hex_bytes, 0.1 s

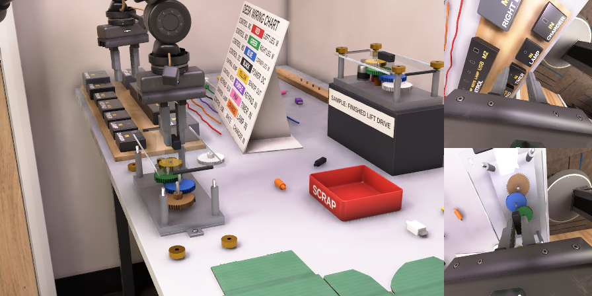R -97 344 992, 0 100 0, -95 0 -33, 13. L -240 318 1390, 0 100 0, -81 0 -59, 35. Base. Camera 1272, -1 35 94, 100 3 0

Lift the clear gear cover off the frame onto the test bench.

8587907F5800800800EDD800800800800800800AE8800800800
